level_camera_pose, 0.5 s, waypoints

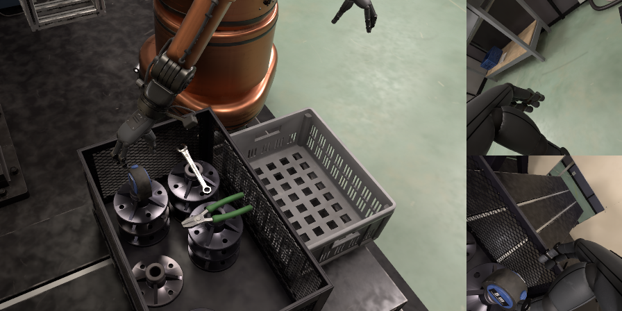R -157 808 654, 1 100 1, -82 1 -57, 56, tips 12 5 105, 20 73 105, 5 73 105, -9 34 55. L 384 749 1115, 0 100 0, -96 0 29, 81, tips 13 10 103, 18 -89 104, 3 -89 105, -11 -90 102. Camera 1311, 5 77 64, 100 -7 0
R461702413501600501418501443056t500500500i500500500m500500500r500500500 L596687529500600500404500529081t500500500i500500500m500500500r500500500

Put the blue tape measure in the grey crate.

R460706413500600500417500444056
